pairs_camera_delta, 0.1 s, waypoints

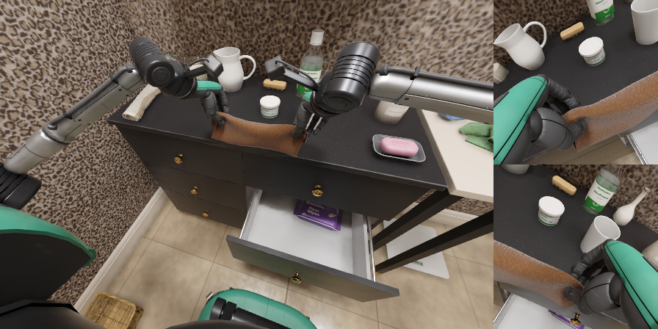R 124 -80 464, -15 59 80, 32 -73 60, 5, tips 16 38 124, 21 58 125, 4 58 124, -12 54 122, -27 56 109. L -67 -119 509, 24 66 71, -30 75 -59, 4, tips 17 -40 123, 22 -59 125, 4 -59 124, -13 -55 122, -27 -56 109. Base. Head 18 42. Camera 1266, -5 -64 -77

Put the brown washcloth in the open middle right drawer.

R: position x=-2 y=+0 z=+0 rotation rx=-0.1 ry=+0.1 rz=-0.1 grip=-5 thumb thumb_x=+3 thumb_y=+29 thumb_z=-14 index index_x=-1 index_y=-16 index_z=-6 middle middle_x=+0 middle_y=-6 middle_z=-2 ring ring_x=+0 ring_y=+0 ring_z=+0 little little_x=+0 little_y=+0 little_z=+0 | L: position x=-2 y=+0 z=+1 rotation rx=-0.1 ry=+0.1 rz=-0.1 grip=-4 thumb thumb_x=+2 thumb_y=-26 thumb_z=-12 index index_x=-2 index_y=+16 index_z=-6 middle middle_x=+0 middle_y=+6 middle_z=-2 ring ring_x=+0 ring_y=+0 ring_z=+0 | base forward=+0 left=-21 turn_left=+0.1
